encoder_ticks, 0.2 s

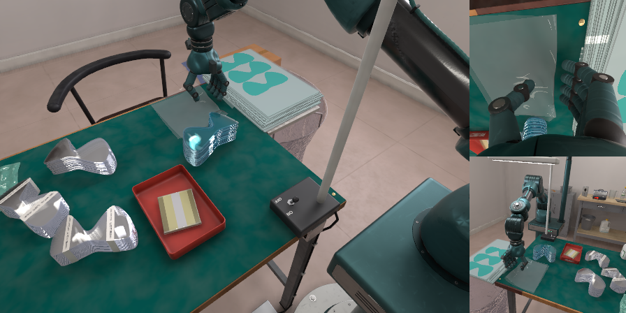R joints -9 57 65 -2 57 104, 738 118 41, 0 2 -100, -7 -100 -2, 43, tips 0 -32 144, 35 29 146, 12 29 146, -12 29 147, -35 29 147. Camera 52 489 559, 57 -40 -72, -58 -82 -1
1949,2701,2791,2024,2699,3237,43,0,-32,144,35,29,146,12,29,146,-12,29,147,-35,29,147

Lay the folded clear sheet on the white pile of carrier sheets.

1941,2713,2795,2049,2682,3222,43,0,-31,144,35,30,147,12,30,146,-12,29,146,-35,29,146
